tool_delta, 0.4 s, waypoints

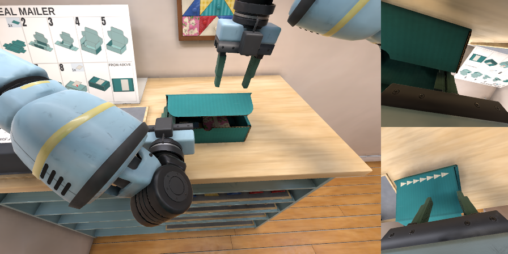R 102 185 335, -7 100 -1, 100 7 3, 60. L -54 244 289, -5 6 100, -100 2 -6, 2. Base. Head -3 46. Camera 1182, 0 72 70, 100 0 0

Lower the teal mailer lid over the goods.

R507440518493501500500 L500500499500500500498 B500500500
